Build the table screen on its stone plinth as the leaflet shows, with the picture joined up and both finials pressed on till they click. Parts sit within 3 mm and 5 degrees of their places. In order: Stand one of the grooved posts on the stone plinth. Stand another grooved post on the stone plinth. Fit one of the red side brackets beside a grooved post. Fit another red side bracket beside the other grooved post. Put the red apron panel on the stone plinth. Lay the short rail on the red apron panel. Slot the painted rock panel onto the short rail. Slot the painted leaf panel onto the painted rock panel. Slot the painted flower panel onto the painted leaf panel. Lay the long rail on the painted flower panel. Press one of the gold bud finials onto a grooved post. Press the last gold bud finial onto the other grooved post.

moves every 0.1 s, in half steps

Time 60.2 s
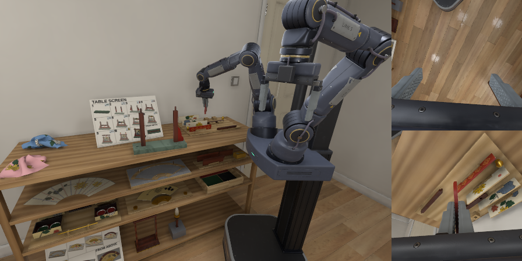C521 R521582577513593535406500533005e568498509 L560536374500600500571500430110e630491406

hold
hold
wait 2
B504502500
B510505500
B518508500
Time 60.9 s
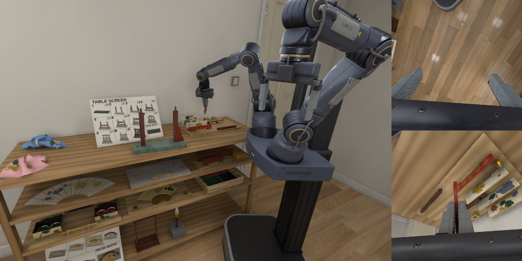C521 R520582577512593535406500533005e567498509 L559535374500600500572500430110e628491405

B526512500
B533515499
B541519499
B547522500
B553525500
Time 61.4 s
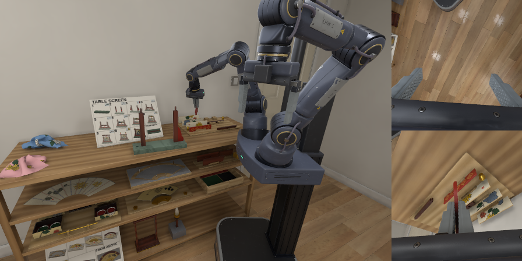C521 R502582569512593535406500533005e549498500 L541535366500600500571500430110e610491397

B556526499
B560528499
B565530499
B568532499
B568531499
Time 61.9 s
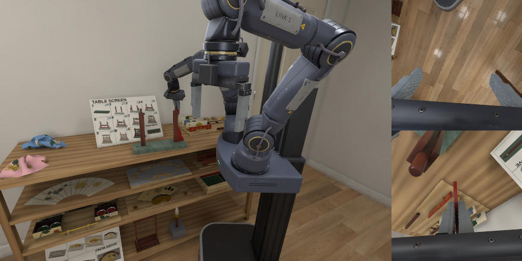C521 R471582554513593535406500534005e518498486 L509536351500600500571500430110e579491382

B569532500
B568532500
B566531499
B565530499
B563529499
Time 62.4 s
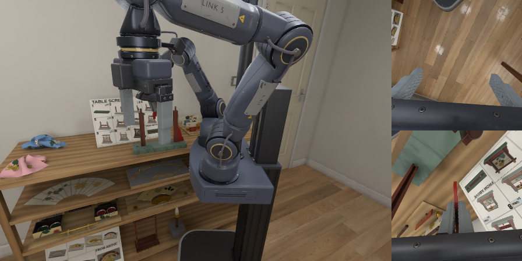C521 R437582538513593535406500534005e483498469 L474535334500600500571500430110e545491366

B558527500
B553525500
B547522500
B542519499
B536516499
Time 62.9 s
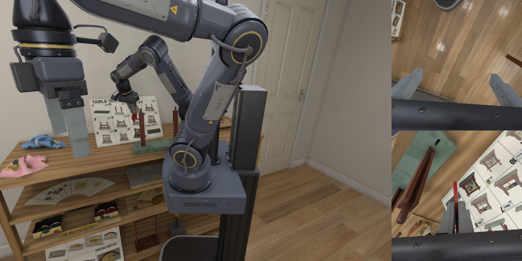C521 R410582525513593535406500534005e458498457 L448536322500600500571500430110e519492353

R503500504 B528513499
B521510500
B512506500
hold
hold
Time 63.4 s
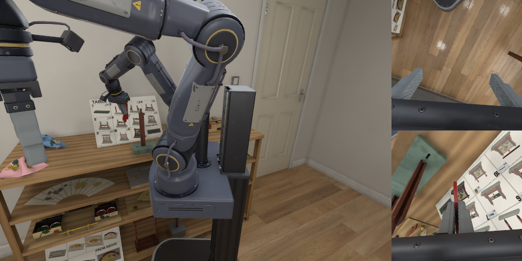C521 R401582521513593535406500534005e448498453 L438536318500600500571500429110e509492349

hold
hold
R500502500500502500500
R503516493500508500500
R508532486500518500500
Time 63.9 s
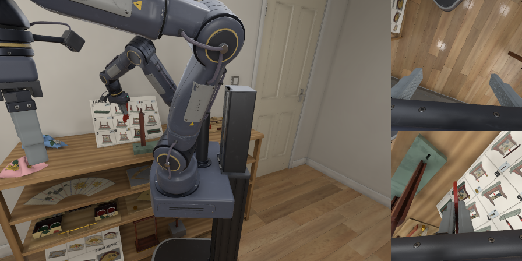C521 R401584521514593535407500536005e447499452 L438536318500600500571500429110e509491349

R510550478500528500500
R511560472500536500500
R513560471500540500500
R514558473500542500500
R516552477500542500500
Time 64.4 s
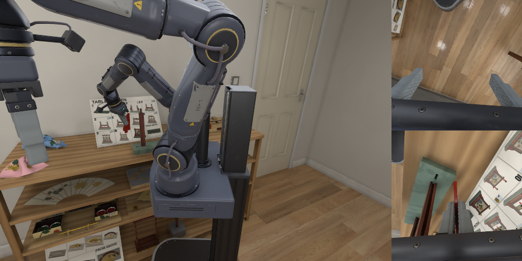C521 R404598514524592530422500563005e438508446 L438536318500600500571500429110e509491349

R521548480500540500500
R525546483502538498500
R528542487502538498500
R531538490502540498500
R532534494502538498500
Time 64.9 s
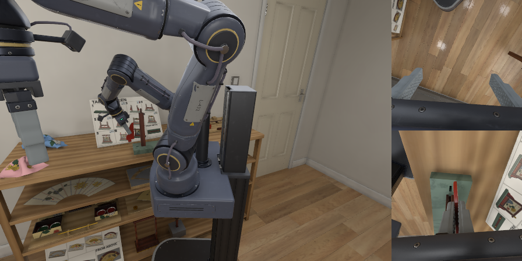C521 R410609510535592521449500586005e431516444 L438536318500600500571500429110e509491349

R528526499501530496500
R521518502501522496500
R517514505
R515512505500504500500
R513508504
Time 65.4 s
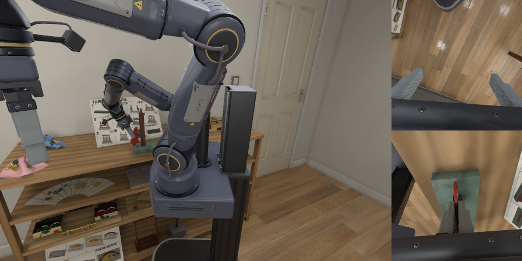C521 R415615510540590515464500593005e428520445 L438536318500600500571500429110e509491349

R509506505
hold
hold
hold
R502500502
R507500503
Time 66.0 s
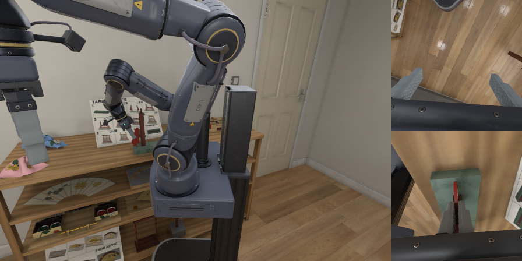C521 R416616510540590515464500593005e427520445 L438536318500600500571500429110e509491349

R511500502
R513498504
R511500504
hold
R505502503
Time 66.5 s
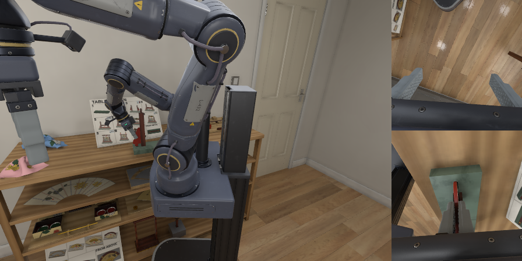C521 R418616511540590515464500593005e428520446 L438536318500600500571500429110e509491349

R503500504
R503500506
R507500505
R511502504
R511504504
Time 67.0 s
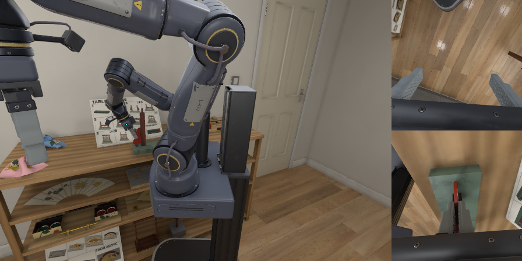C521 R418616511539591515464500593005e428519446 L438536318500600500571500429110e509491349

R509508505
R502498502500500500500
R502496502
hold
hold
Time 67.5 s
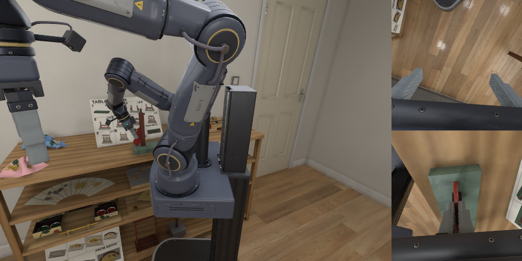C521 R418616511539591515464500593005e428519446 L439535318500600500571500429110e509491349

hold
hold
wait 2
R498496500
R494494499500500498500
R489496498
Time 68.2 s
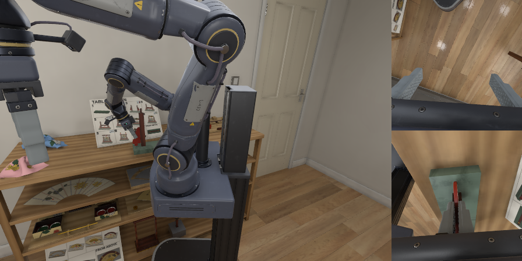C521 R417615511539591515464500593005e428519446 L439536318500600500571500429110e509491349

R491500497500502498500
R496500499
hold
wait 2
R504500501
R509500503
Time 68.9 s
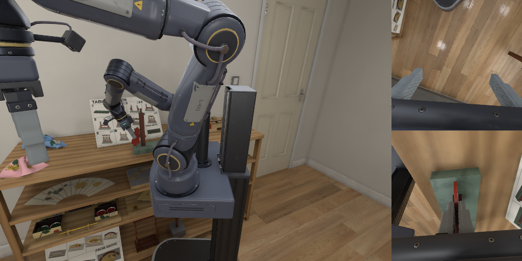C521 R416615510540590515465500594005e427520446 L438536318500600500571500429110e509491349

R511500502
R511500502
R507500503
R505502503
R503502506
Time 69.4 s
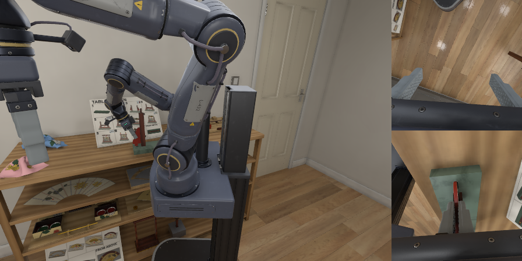C521 R418616511540591515465500594005e428520446 L438536318500600500571500429110e509491349

hold
R505498505
R509500503
R511502502
R506506501
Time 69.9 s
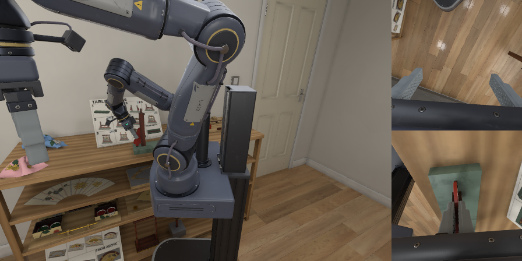C521 R419616511540591515465500594005e428519446 L438536318500600500571500429110e509491349

R502508502
R502510502500500500500
R502512502
R500514500
R500512500
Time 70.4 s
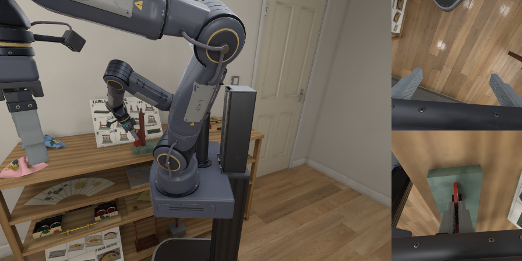C521 R419619511540590515465500594005e426521446 L438536318500600500571500429110e509491349

R500512500
R502510502498500502514
hold
hold
hold
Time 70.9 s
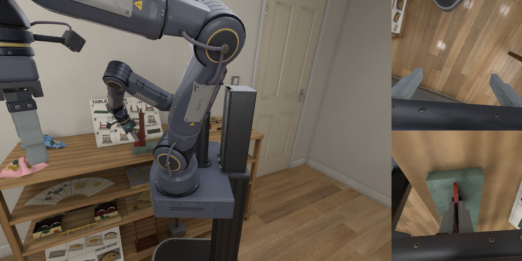C521 R419620511540591515465500594011e426522447 L438536318500600500571500429110e509491349

R500500502500500500500
hold
hold
hold
R491476497
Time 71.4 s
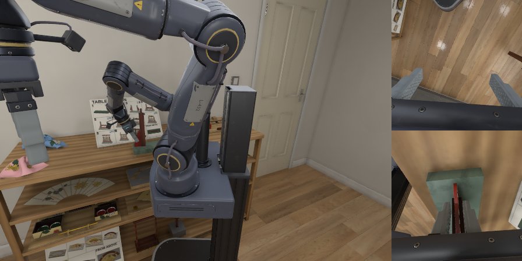C521 R419620511540590515465500594019e426522447 L438536318500600500571500429110e509491349

R479454494
R472436491500496502500
R472434493498492502507
R476430512497480505500
R478430536495468507500
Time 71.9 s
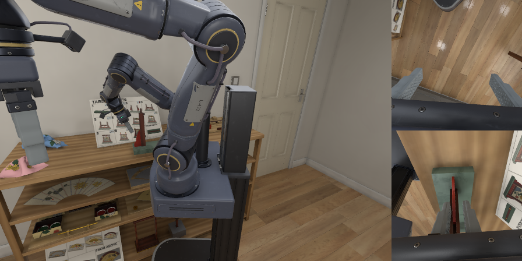C521 R412604511536592518456500590019e432515446 L438536318500600500571500429110e509491349

R487434561494462509500
R495444574494460509500
R503452583494462509500
R505456586494460509500
R511460583492460510500e529454570
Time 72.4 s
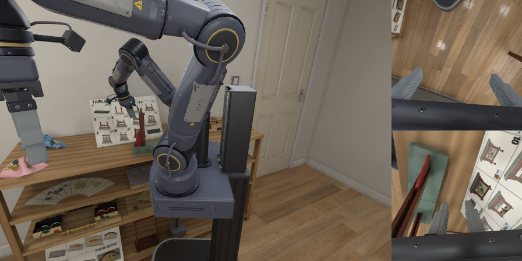C521 R410591531521595521427500569026e439501460 L438536318500600500571500429110e509491349

R516466576491460508500
R522470575491462508500
R527472574491462508500
R531472574489460506500
R531474572491460504500
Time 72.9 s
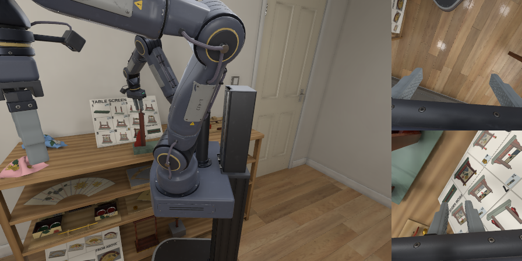C521 R416583549508598517408501540026e450491479 L438535318500600500571500429110e509491349

R533476573491460504500
R537480571491460504500
R539482570490460502500
R543484570492460501500
R542488566492460501500
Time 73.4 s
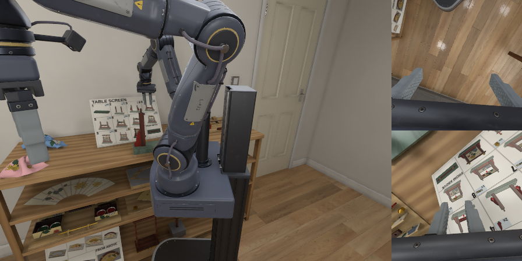C521 R425579567501599511400501506026e461487499 L439535318500600500571500429110e509491349

R542490564492460499500
R548492563492458499500
R551496560494458499500
R556498561496458499500
R558500561496460499500
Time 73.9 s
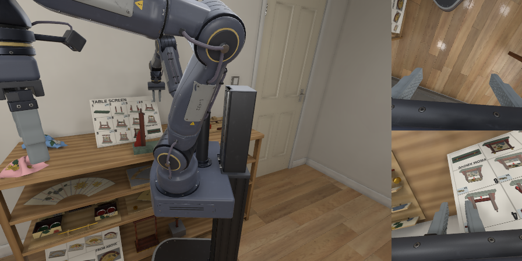C521 R438577583499600505405501469026e464490511 L439535318500600500571500429110e509491349

R563504558496460499500
R566510551498458498500
R565512545498458498500
R567512543498458498500
R567514535500460498500
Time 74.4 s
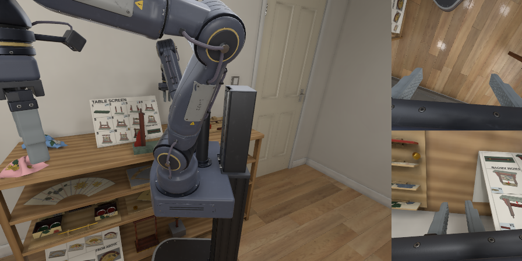C521 R454580596500600501422500437026e463495521 L439535318500600500571500429110e509491349

R570518530500458498500
R570524526500458500500
R572528526500458500500
R565530521500458500500
R562532515502458498500
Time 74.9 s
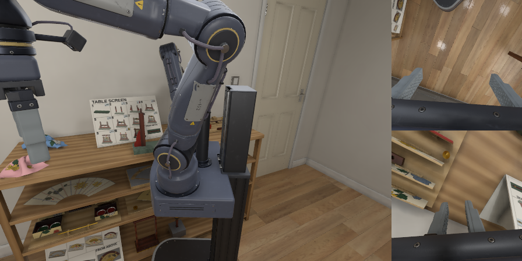C521 R471587602500600501450500413026e465499529 L439535318500600500571500429110e509491349

R559536510502458500500
R562538503500460500500
R561538499500460500500
R560542497502458500500
R555542492502458500500
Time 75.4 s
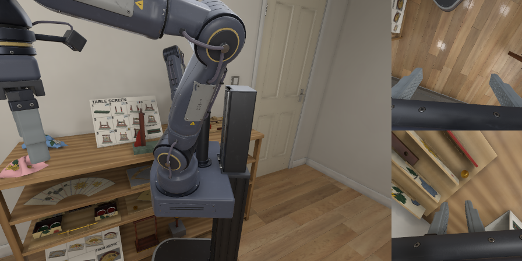C521 R486598603499600501485501401026e469502535 L439535318500600500571500429110e509491349

R554542486500460500500e511512516
R554540482500460500500
R555540478500458500500
R553542478500458500500
R549546481502460498500
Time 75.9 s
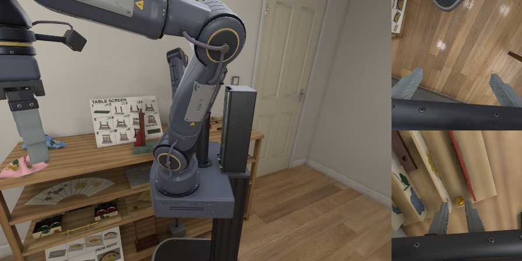C521 R500609599499600501521501402026e474505539 L439535318500600500571500429110e509491349

R545546480502462498500
R541540478502464500500
R531530482500472500500
R521520490500482500500
hold
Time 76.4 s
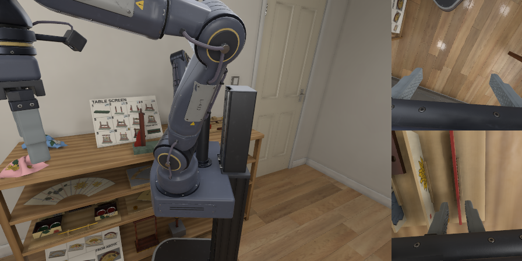C521 R508617595499600501544501410026e478508543 L439535318500600500571500429110e509491349

hold
R500498498
hold
R500502498
R500522498
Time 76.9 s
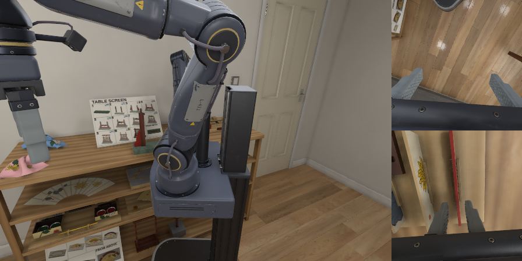C521 R508618595499600501544501410026e478508543 L439535318500600500571500429110e509491349

R499542496
R499550496
R499548496
R499534496
R500520498
